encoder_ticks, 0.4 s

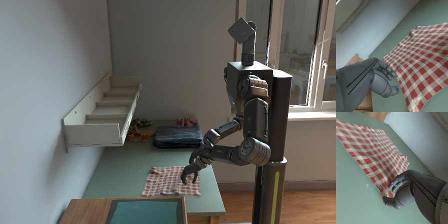R joints -24 13 -33 109 -24 -51 37, 295 -72 13, 0 0 -100, 99 13 0, 23, tips 13 22 104, 18 58 105, 4 58 105, -10 58 102, -23 60 92. L joints 12 55 -67 119 -8 -55 75, 357 187 70, 4 -1 -100, -99 12 -4, 24, tips 13 -21 105, 17 -58 105, 3 -57 105, -11 -58 102, -23 -60 92. Torso joints 844. Base. Camera 453 1501 867, 0 -95 -31, -100 0 -2
1778,2201,1669,3292,1777,1469,2469,23,13,22,104,18,58,105,4,58,105,-10,58,102,-23,60,92,2187,2678,1287,3402,1958,1417,2907,24,13,-21,105,17,-58,105,3,-57,105,-11,-58,102,-23,-60,92,844,0,0,2048

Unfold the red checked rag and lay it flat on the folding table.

1778,2200,1669,3287,1777,1473,2470,24,13,21,104,18,58,106,3,59,106,-10,58,102,-23,60,92,2158,2676,1257,3403,1927,1415,2921,24,12,-21,104,17,-58,105,3,-57,105,-10,-59,102,-23,-60,92,843,0,0,2048
